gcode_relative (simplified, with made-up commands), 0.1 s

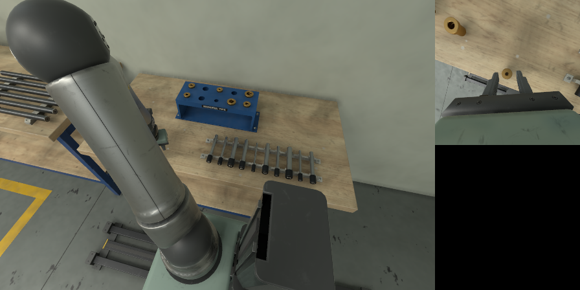R 301 -323 72, 12 -24 -96, -89 -45 0, 38. Base. Camera -50 78 728, 14 -58 -80, -97 -24 0

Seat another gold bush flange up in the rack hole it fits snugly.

G91 G1 X-0.2 Y0.1 Z-3.7
